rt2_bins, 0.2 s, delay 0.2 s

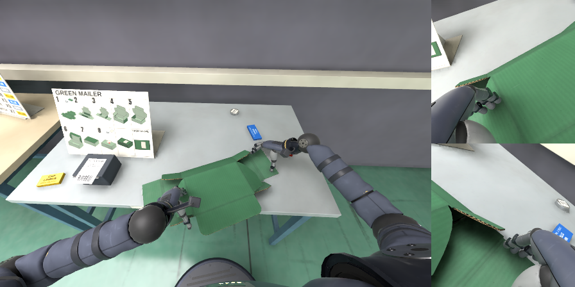R 524 -298 17, -6 24 -97, 90 44 5, 96, tips 14 -13 122, 21 106 124, 4 107 125, -13 107 121, -28 103 103. L 345 52 63, -6 -29 -96, -99 -10 9, 96, tips 15 12 123, 20 -109 122, 4 -108 124, -13 -107 122, -28 -105 102. Base. Head -10 48. Camera 123 -11 623, 66 -12 -74, -17 -98 0

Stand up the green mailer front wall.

0 128 128 128 128 128 128 19 128 128 128 128 128 128 128 128 128 128 128 128 128 128 128 128 128 127 128 128 128 17 128 128 128 128 133 129 128 128 128 128 128 128 128 128 128 128 128 128 128 128
